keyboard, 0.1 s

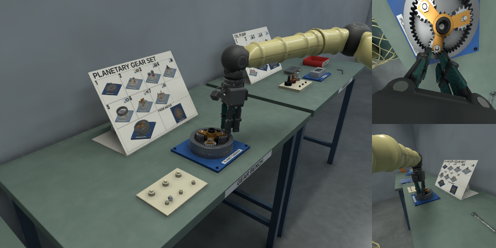R 153 446 890, 0 100 0, -26 0 96, 21. Base. Camera 530, 0 44 90, 100 0 0

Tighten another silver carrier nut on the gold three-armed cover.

> a3 w4 q11
